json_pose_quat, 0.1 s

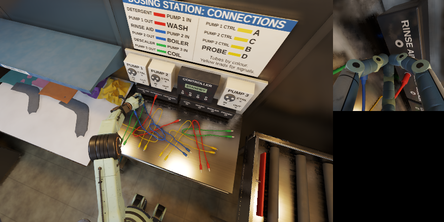R 701 290 972, 86 -4 -51, 32 -73 60, 1, tips 0 -9 147, 7 4 147, -7 4 147. Base. Camera 199 -141 1909, 44 20 -88, 38 -93 -2
{"arm": {"position": [0.701, 0.290, 0.972], "rotation": [0.198, 0.812, 0.311, 0.454], "gripper": 0.001, "thumb": [0.000, -0.009, 0.147], "index": [0.007, 0.004, 0.147], "middle": [-0.007, 0.004, 0.147]}, "base": [0.000, 0.000, 0.000]}

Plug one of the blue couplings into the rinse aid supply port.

{"arm": {"position": [0.707, 0.291, 0.971], "rotation": [0.213, 0.808, 0.287, 0.469], "gripper": 0.000, "thumb": [0.000, -0.004, 0.145], "index": [0.002, 0.001, 0.145], "middle": [-0.001, 0.000, 0.144]}}
